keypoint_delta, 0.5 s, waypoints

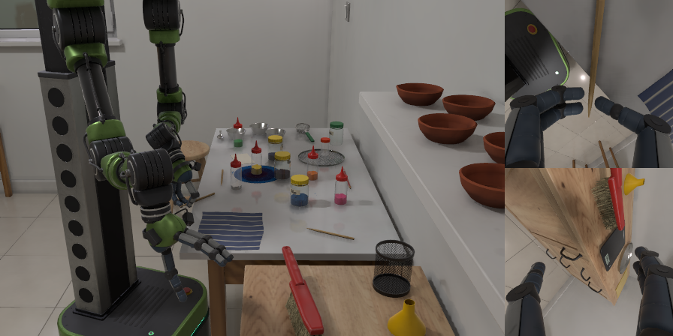R -106 584 885, 63 66 -41, 62 -75 -25, 126, tips 0 -75 146, 12 74 147, -12 74 147. L -215 733 1508, 14 98 -15, 67 -21 -71, 13, tips 0 16 129, 12 -14 130, -12 -14 130. Base. Camera 728, 0 37 93, 100 1 0

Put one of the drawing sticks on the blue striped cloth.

R500500500 L500501500493501509508497493t500494500i500506500m500506500
